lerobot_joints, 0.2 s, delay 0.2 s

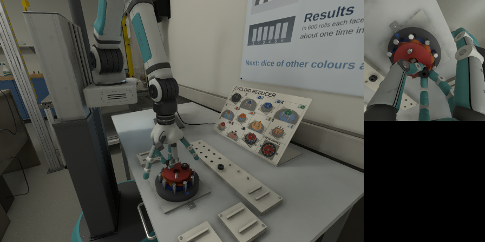R joints 63 32 127 0 21 -166, 242 -358 95, 0 0 -100, -23 97 0, 19, tips 0 -17 146, 92 -30 144, 10 14 146, -11 15 146, -94 -30 143. Torso joints 671. Base. Camera 162 -835 436, 25 90 -37, 96 -28 -3
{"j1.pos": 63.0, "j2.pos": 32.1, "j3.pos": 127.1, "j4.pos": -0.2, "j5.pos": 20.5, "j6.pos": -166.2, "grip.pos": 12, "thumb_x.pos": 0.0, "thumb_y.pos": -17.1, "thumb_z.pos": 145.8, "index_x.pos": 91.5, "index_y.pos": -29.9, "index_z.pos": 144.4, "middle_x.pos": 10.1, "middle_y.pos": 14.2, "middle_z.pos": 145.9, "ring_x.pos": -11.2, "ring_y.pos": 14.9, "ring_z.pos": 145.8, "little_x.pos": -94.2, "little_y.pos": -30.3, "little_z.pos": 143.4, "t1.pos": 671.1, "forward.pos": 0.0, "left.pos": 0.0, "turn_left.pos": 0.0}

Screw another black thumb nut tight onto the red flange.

{"j1.pos": 63.0, "j2.pos": 32.8, "j3.pos": 127.0, "j4.pos": -0.3, "j5.pos": 19.9, "j6.pos": -166.1, "grip.pos": 3, "thumb_x.pos": 0.0, "thumb_y.pos": -2.2, "thumb_z.pos": 136.8, "index_x.pos": 91.3, "index_y.pos": -29.9, "index_z.pos": 144.6, "middle_x.pos": 1.6, "middle_y.pos": 3.2, "middle_z.pos": 138.7, "ring_x.pos": -3.0, "ring_y.pos": 3.3, "ring_z.pos": 138.1, "little_x.pos": -94.1, "little_y.pos": -30.3, "little_z.pos": 143.5, "t1.pos": 671.1, "forward.pos": 0.1, "left.pos": 0.0, "turn_left.pos": 0.0}
